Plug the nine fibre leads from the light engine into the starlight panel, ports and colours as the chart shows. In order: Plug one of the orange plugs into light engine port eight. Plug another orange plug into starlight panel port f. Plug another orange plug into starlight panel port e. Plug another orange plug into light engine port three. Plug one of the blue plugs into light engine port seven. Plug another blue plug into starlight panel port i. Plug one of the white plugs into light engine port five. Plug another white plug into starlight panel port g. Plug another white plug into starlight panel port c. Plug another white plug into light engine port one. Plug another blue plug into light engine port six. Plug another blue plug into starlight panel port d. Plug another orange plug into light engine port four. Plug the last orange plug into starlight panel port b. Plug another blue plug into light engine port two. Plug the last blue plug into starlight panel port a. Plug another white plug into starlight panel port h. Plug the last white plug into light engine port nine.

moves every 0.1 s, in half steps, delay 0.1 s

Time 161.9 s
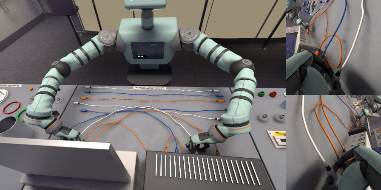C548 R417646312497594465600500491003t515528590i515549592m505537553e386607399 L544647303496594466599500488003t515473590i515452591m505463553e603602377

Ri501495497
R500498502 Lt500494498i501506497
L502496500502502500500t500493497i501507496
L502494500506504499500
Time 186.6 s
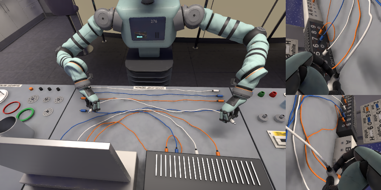C548 R435629344477591465584500445003t515528590i516548592m505537553e382605428 L581629325526589461592489537003t515472590i516451591m505462553e627586413

R535492464500478500500 L506490479502520498500t501489495i501510494
R535490464498478500500 L506490479502520498500
R533490465498478500500 L506492479500518496500
R531492465500480500500 L506492477500516496500
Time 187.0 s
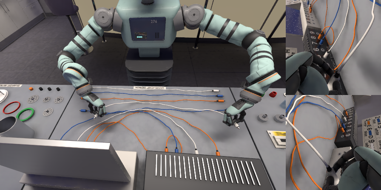C548 R443627335483591461592500461003t515528590i516548592m505537553e389605418 L583628320521588459597487522003t515472590i515451591m505462553e624588408

R531494467500482500500 L508492479502516498500
R531492469500482498500 L508492481502516498500t501491496i502509495
R529492471498482498500 L508494481500514498500t501492497i502509496
R525494471498484500500 L506494483500512498500t501495499i501505498
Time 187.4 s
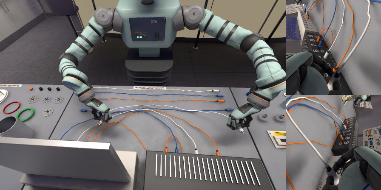C548 R450627327489591459597500475003t515528590i516548592m505537553e395604409 L585627315517589457598486510003t515472590i516451591m505462553e619588403

R523494474500486500500 L507494485500512498500t500496499
R521494474500488500500 L505494485500512498500
R514496480498492500500 L503496490500508498500
R505496493498496500500 Lt501495497
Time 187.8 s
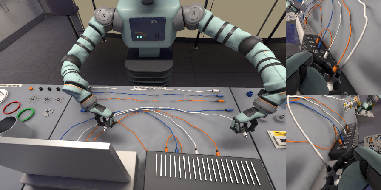C548 R455626321493591459599500484003t515528590i516548592m505537553e402603403 L586627311515589456599484501003t515473591i515451592m505462553e616589399

Rt501509497i501491495
Rt501505499i501494497 L500494504
R498498504t501504499i501495497 L500494504500500500500
L498496502
